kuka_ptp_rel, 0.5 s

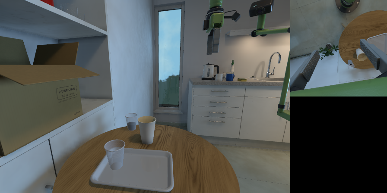R joints 39 13 76 -36 110 -74, 291 -233 1189, 0 0 -100, 0 100 0, 104. Camera 439 469 1130, 23 -95 -22, -97 -23 -3

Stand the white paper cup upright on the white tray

PTP_REL {A1 -4.31, A2 6.20, A3 -2.41, A4 2.26, A5 -1.62, A6 15.19}
